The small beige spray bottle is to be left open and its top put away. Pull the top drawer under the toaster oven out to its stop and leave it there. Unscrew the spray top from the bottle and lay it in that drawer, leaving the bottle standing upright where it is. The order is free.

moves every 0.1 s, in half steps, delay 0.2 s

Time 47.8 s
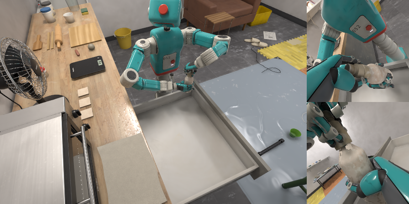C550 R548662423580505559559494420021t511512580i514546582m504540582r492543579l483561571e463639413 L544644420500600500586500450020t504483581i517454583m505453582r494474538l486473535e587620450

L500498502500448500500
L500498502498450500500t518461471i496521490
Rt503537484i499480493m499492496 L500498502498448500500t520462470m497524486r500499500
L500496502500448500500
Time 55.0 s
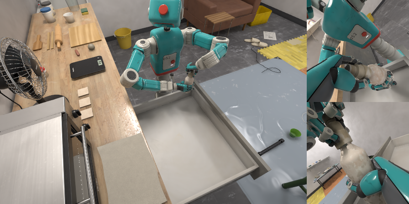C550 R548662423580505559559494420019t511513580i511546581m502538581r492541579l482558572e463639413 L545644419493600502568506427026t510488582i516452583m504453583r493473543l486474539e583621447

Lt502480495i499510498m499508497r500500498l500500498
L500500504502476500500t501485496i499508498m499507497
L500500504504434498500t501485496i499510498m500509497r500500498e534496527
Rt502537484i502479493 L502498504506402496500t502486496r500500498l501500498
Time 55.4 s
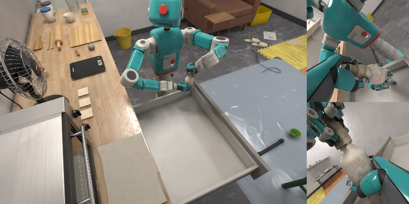C550 R548662423580505559559494420019t510513580i511546581m503539582r492541579l482558572e463639413 L545644419493600502577506436023t509485582i516452583m504453583r493473542l486474537e584621448

L502498504508390497500t503485496
L502498502508388499500t504483495i498510497m499509497r500500498
Ri498482495m500494497r500494498l499499500 L502498502506390498500t504482494i498512496m499511496l500500498e536476555
L502498502506390496500t503480494i497514496r500500498
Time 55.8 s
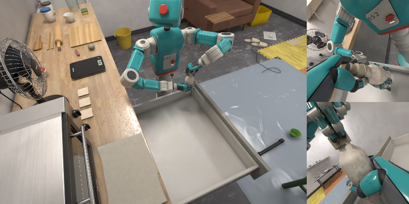C550 R548663423580505559560495420019t509513580i517545581m503539582r492542579l483559572e464639413 L545644419494600503599506510022t510485582i517452583m504453583r493474540l486474535e594619458

L500498502506390496500t502480493
L498498502506390496500r500499499l500499499
Rt504537484i497481494l499498501 L498498502508390499500t501479493r500499499
L498498502508388499500t501481494i499511497m500507497e471440506
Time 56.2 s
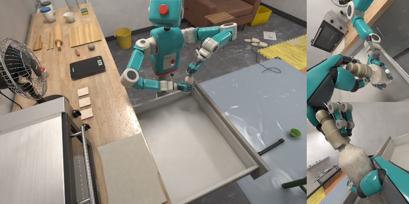C550 R548662423580505559560495420020t508513580i516546581m503539581r492542579l482559572e464639413 L545644420495600503570501572022t511486582i516453583m504455582r493473538l486474534e598611468

L498498500508388499500t500484496i499508498m500505499r500499499l500499500
L498498500506388496500
L500498500506388496500t503482495i498508498m500505498e436448469
L500500502506388496500t505479494i498509498m500506498
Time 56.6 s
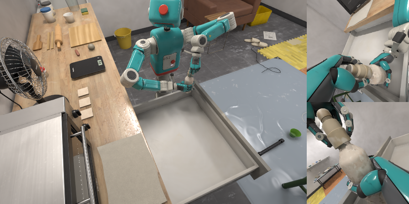C550 R548662423580505559560495420019t509513580i516545581m503538581r492542579l482559572e463639413 L545643419494600504487495599022t508487582i516454582m504455582r493472537l485472534e590598467

Rt505537484i497481494m500495498r501493497l501499500 L500500502508388499500t506477492m500507497
L500500502508388499500t506476491i499509497e423476462
L500500502508388499500
L498498504506412498500t506477492i498510497m500508497
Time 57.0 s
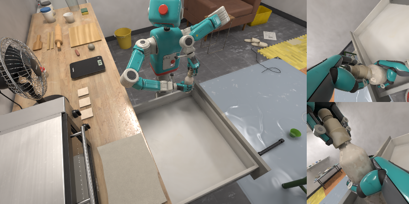C550 R548662423580505559560495420019t511513580i513546581m503539581r492542579l482558572e463639413 L545643419493600503420493559022t508486582i516454583m504455582r493472537l485472534e575590461

L498500504504454498500
Rt502536483i501479494m501493497r500493497l499499500 L500500504
hold
Ri502479493l499497501
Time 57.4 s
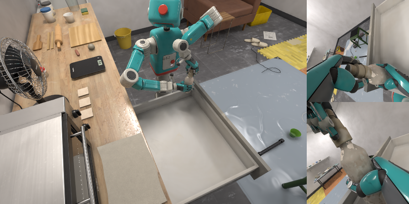C550 R548662423580505559560495420019t511514580i510546581m503538581r492542579l482558572e464639413 L545643419494600503406493532022t509485582i515453583m504454582r493472537l485472534e568590457

Rr501493497l500496501 Lt504486496i499508498m500506498
Lt501495499i500503499m500502499
Rl500501500 Lt500501500i500499500m500499500
Lt499503500i500497500m500497500
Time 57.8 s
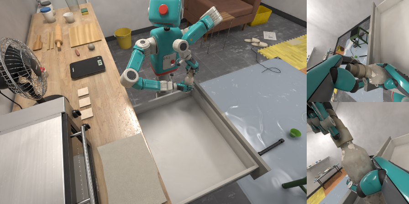C550 R548662423580505559559494420018t511514580i510545580m503538581r492541579l482555573e463639413 L545643419493600503406493532023t509486582i516453583m504454582r493472537l485472534e568590457

Lt500505500i500495500m500495500
Lt501513500i500487500m500486500r500500502l500501502
Lt501510500i500491500m500489500r500501502
Lt501506500m500493500r500500504l500501503
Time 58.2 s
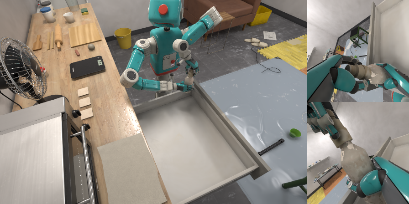C550 R548662423580505559559494420018t510514580i511545580m503538581r492541579l482558572e463639413 L545643419493600503406493532035t509492582i516446583m504447583r493472537l485472534e568590457

Lm500499500r500500503l501502502
Lr500500502l501501502
Lr500500501l501500503
Lr500500501
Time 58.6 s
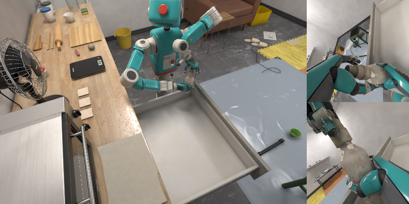C550 R548662423580505559559494420018t510514580i511545580m503538581r492541579l482558572e463639413 L545643419493600503406492532047t510498582i516441583m504441583r493473541l486474537e568590457

L502500504498508500500r500500501l500500501
Rt502536483m500494497r500494498l499500500 L502500504496544502500r500500501l500500501
L502498502496584504500
L502498502494606504500e568514531
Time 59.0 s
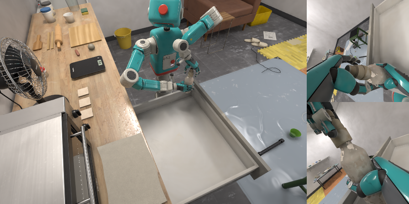C550 R548662423580505559559494420018t510514580i511545580m503538581r492541579l482558572e463639413 L545643419493600503411493544047t510498582i516441583m504441583r493473542l486474539e570590458

Rt503536484i502479493m500495498 L502498504492610503500
L500498504492610503500r500501501
L500500504494610504500
Ri499481494 L502500502494610504500e562552527
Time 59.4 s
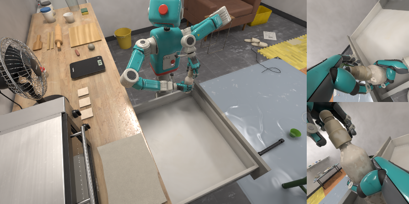C550 R548662423580505559559494420019t508513580i514545581m502539581r492542579l481559572e463639413 L545643419493600504478494597047t510498582i516441583m504441583r493473543l486474540e585595465

L502500502492610503500
L500498502490610503500
Ri503478493 L500498502492610501500
L500500502492610501500
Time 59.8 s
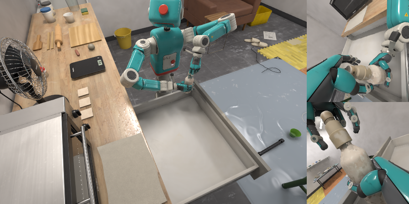C550 R548662423580505559559494420019t508514580i510545580m502539581r491542579l480559572e463639413 L545643419494600504554500584047t510498582i516441583m504441583r493473544l486474540e596606469

L500500502492612503500
Ri499481494 L498500502492612503500
L498500504492612503500e470528444
L498500504492612503500
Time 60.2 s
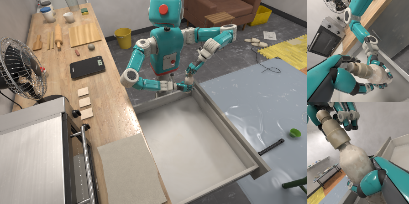C550 R548662423580505559559494420019t508513580i510545581m502539581r491542579l481559572e463639413 L545643419495600504598505519047t510498582i516441583m504441583r493473544l486474540e596617462

Rt505536484i503478493m501495499l499500500 L498498504492612503500
L498500504492612503500e441508439
L498500504492604503500
Ri499481494m501494498l500499500 L500500504494566502500
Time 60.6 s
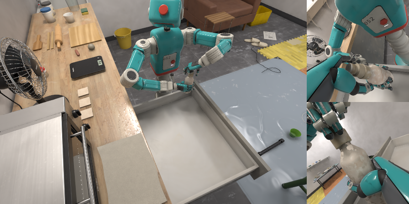C550 R548662423580505559559494420019t509513580i514545581m502539582r491542579l480560572e463639413 L545643419494600503587507450047t510498582i516441583m504441583r493473544l486474540e587620451

L500500504498526500500
L502498504
Ri501479493m500494497l500498500
hold
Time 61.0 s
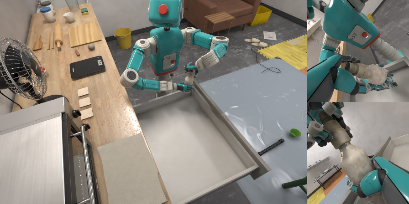C550 R548662423580505559559494420019t509514580i511545581m503539582r491542579l480559571e463639413 L545643419494600503568506427047t510498582i516441583m504441583r493473544l486474540e582620447

L500500506496498500500t500494500i500505500m500505500
Ri497483495l500498501 L501502508492498501500
L501502510492500503500i500505500m500505500
Rt506537483m500495498l500497501 Lt500495500i500505500m500505500
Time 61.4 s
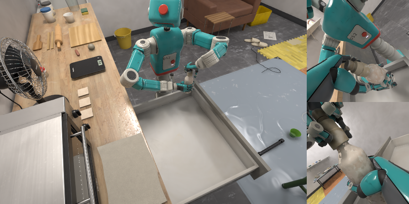C550 R548662423580505559559494420019t508513580i516545581m503539581r492542579l481559571e463639413 L545643420494600499568504427038t510493582i516445583m504445583r493473544l486474540e583620447

Ri497481494l501498500 L500500504498500500500t500495500i500505500m500505500
Li500505500m500505500
Ri499480493 Lt500496500i500505500m500505500
Lt500496500i500505500m500505500
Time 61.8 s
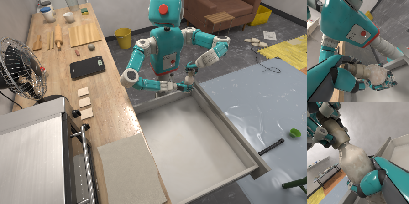C550 R548662423580505559559494420019t509514580i511545581m503539581r491541579l482557572e463639413 L545643420493600498568503427029t510489582i516450583m504450583r493473544l486474540e584620448

Rt505536484i501479493l500498500 Lt500496500i500505500m500505500
Ri499481494 Lt500499500i500502500m500501500
Lt500492498i499505499m500505498r500500499l500500499
Lt501484495i498510497m500509496r500500498l500500498
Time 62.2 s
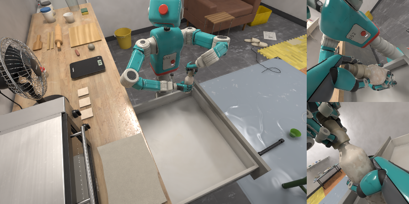C550 R548662423580505559559495420019t510513580i516545581m503539581r492541579l482556571e464639413 L545643420493600498568503427025t510487582i516452583m504452583r493473544l486474540e584620448

L500500504502476500500t502479493i498512496m500512495
Rt505536483l500498500 L500500504504432500500m500511496r500500498e534498529
L502498502506402502500t503480494i499513497m500512496r500500498l501500498
L504498502508392503500
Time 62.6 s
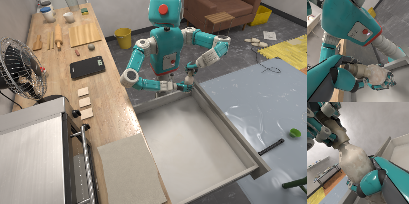C550 R548662423580505559560494420018t510514580i515545581m503539581r492541579l482555571e463639413 L545644420494600498587504452022t509485582i516453582m504453582r493473541l486474538e587620451

Rl500498500 L502498504508388503500m499511496r500500498e544486558
L500498504508388503500t504479493l500500498
L500498502508390503500
L500498502508390503500t505479493r500500498
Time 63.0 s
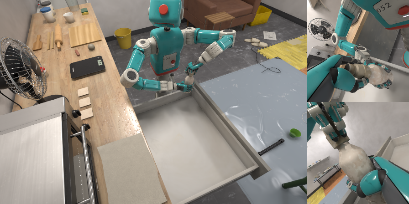C550 R548662423580505559560494420018t511514580i515545581m503539581r492541579l482554571e463639413 L545643420494600499595506530022t509485582i517453583m503454582r494474539l486474536e597617463

L498498502508390503500t504485496i498509498m500507498e499450534
L498498504508390503500t504485496r500499499l500499499
L498498504508388503500
L498500502508388503500m501506498
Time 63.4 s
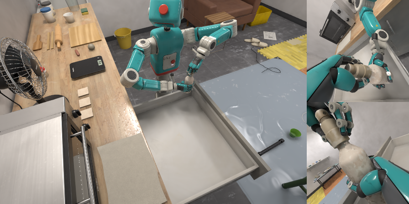C550 R548662423580505559560494420018t511514580i515545581m503539581r492541579l482554571e463639413 L545643420494600499546503589022t510486582i517453583m503454582r494473538l486473534e597608471

L498500500508388503500t503483495m501507498r500499499
L498498500508388503500t504481494i498511497m500508497e437448465
L498498502508388503500t504479493m500509497
L498500504508388503500t504478492i497512496
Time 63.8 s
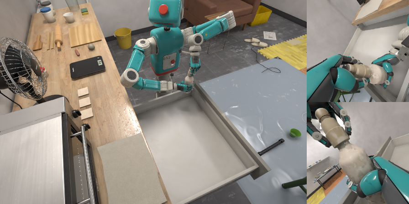C550 R548662423580505559559494420018t511514580i515545581m503539581r492541579l482554571e463639413 L545643420494600500467498594022t510486582i517454583m504454582r494472537l486473534e587597466

L498500504508388503500
Rt505538479i497476491m500489495r501497500l500495501 L500500502508388503500e429484462
L500500502506412502500
L498500504502454502500
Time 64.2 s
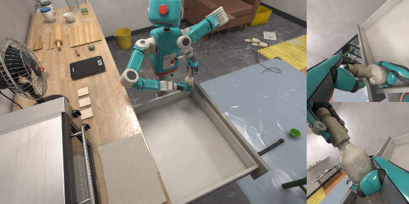C550 R548662423580505559559494420017t511514579i515545581m501537581r492541579l482552572e463639413 L545643420493600499410494543022t511486582i515453583m504454582r494472537l486473534e573591459

Rr500496499l500496500 Lt502481494i500510497m500507497
Lt501485496i500509498m500506498
Lt500485496
L500500502t500489498i499507499m500505499
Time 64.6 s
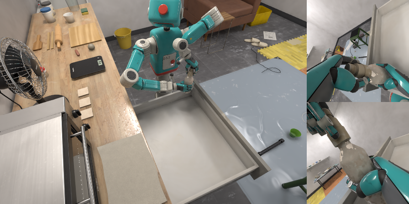C550 R548662423580505559559494420017t512514579i515545581m501537580r491541579l481550572e463639413 L545643420493600498405494532022t512486582i516453583m504454582r494472537l486473534e569590457

Rt504538479r501495499l501496500 Lt500496500i499503500m500502500
Lt501501500i499499500m500499500
Lt501503500i500497500m500497500
Lt501505499i500495499m500495499
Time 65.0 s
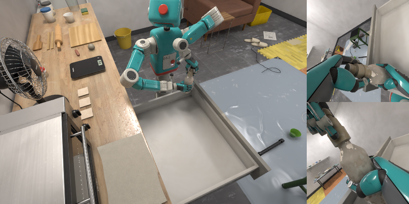C550 R548662423581505559559494420017t512514579i515545581m501537580r492541580l482549572e463639413 L545643420493600498406493532025t511487582i516451583m504452583r494472537l486473534e569590457

Lt500513499i500486499m500487499r500500502l500501502
Lt499510500i500490500m500487499r500501502l500501504
Li500494500m500492500r500501505l500500503
Lt499501500m500498500l500500501
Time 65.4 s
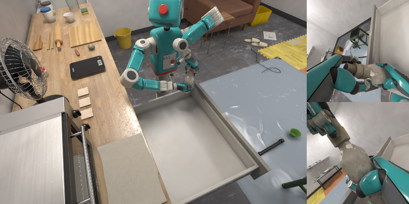C550 R548662423580505559559494420017t512514579i515545581m501537580r492540580l482549572e464639413 L545643420492600499406493532046t511497582i516440583m504442582r494472538l486474536e569590457

Lm500501501l500500501
Lr500500502l500501502
hold
L502498502500508500500
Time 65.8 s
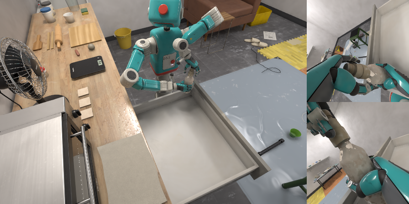C550 R548662423580505559559494420017t512514579i515545581m501537580r492540580l482549572e464639413 L545643420492600499406493532048t510498582i516440583m504440583r494473542l486474538e569590457

L502498502498546500500
L502500504494586500500
L502500504490606499500
L502498504490610497500e571526536
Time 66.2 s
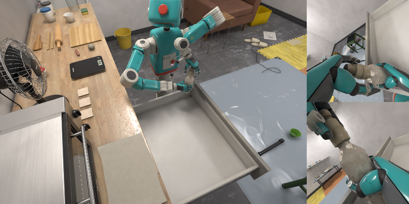C550 R548662423580505559559494420017t512514579i515545581m501537580r492540580l482548572e464639413 L545643420492600500427495568048t510498582i516440583m504440583r494473543l486475539e575591460

L500498502490612497500
L500498502492604499500
L502498502493566513500
L504500502498526526500
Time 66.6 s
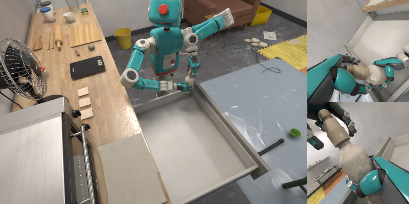C550 R548662423580505559559494420017t512514579i515545581m501536580r492540580l482548572e463639413 L545643420491600499493500600048t510498582i516440583m504440583r494473543l486475539e590598467

L504502502501506534500
L504502502501500536500
L504500502499500536500
L502500502499500536500e521528520
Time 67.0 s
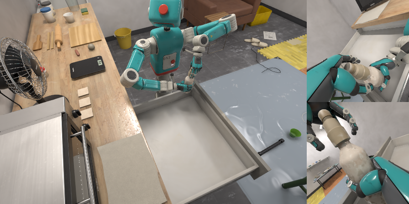C550 R548662423580505559559494420017t512514579i515545581m501536580r492540580l482548572e463639413 L545643420467595500499500600048t510498582i516440583m504440583r494473543l486475539e597606472

L502502502499498536500
L502502502499498536500
L502502502499500536500
L502502500499500536500
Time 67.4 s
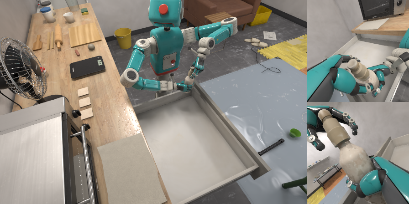C550 R548662423580505559559494420017t512514579i515545581m501536580r492540580l482548572e463639413 L545643420446584499498500600048t510498582i516440583m504440583r494473543l486475539e602613477

L502504500499500536500
L502504502499500536500
L500502502499500536500
L500502502499500536500
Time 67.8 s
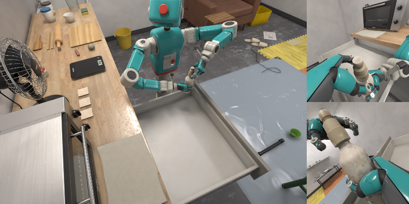C550 R548662423580505559559494420017t512514579i515545581m501536580r492540580l482548572e464639413 L545644420426567499498500600048t510498582i516440583m504440583r494473543l486475539e604619480

L500504502499500536500
L500504502499500536500
L500504502499500536500
L500502502499500534500
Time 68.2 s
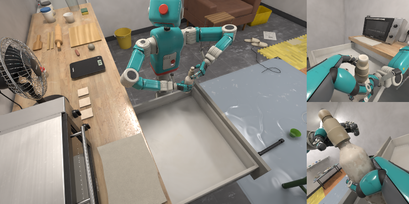C550 R548662423580506559559494420016t512514579i515545581m501536580r492540580l482548572e464639413 L545644420411545499499500600048t510498582i516440583m504440583r494473543l486475539e606626483

L498502502499500534500
L498504502499500534500
L498502502498500522500
L498500502499500508500
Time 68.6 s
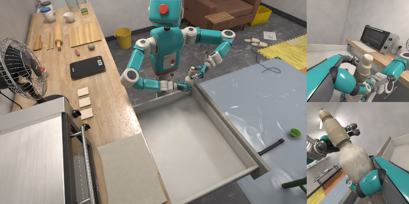C550 R548662423580506559559494420016t513514579i515545581m501536580r492540580l482548572e464639413 L545644420402522499499500600048t510498582i516440583m504440583r494473543l486475539e605636485

hold
hold
hold
hold
